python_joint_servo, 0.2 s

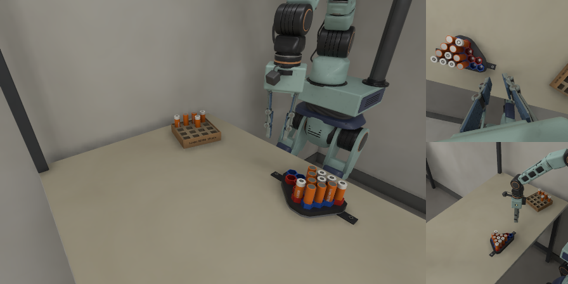R joints -17 22 -4 115 3 43 -20, 450 102 144, 1 1 -100, 52 -85 0, 32. Torso joints 407. Base. Camera 978 472 462, -54 -68 -50, -78 62 0
arm.servo_j([-0.298, 0.378, -0.074, 2.004, 0.047, 0.753, -0.353])
arm.gripper.move(0.032)
torso.move(0.407)
base.move(0.000, 0.000, 0.000)

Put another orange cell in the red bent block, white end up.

arm.servo_j([-0.195, 0.368, -0.092, 2.022, 0.049, 0.749, -0.475])
